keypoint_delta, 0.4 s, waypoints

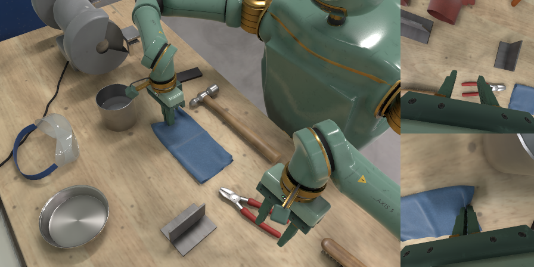R -88 734 648, 5 100 -8, -61 9 79, 4. L 133 617 275, -21 96 -16, -65 -2 76, 45. Camera 747, 0 78 63, 100 0 0

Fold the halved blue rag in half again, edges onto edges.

R509480488503500496497501503 L500500500
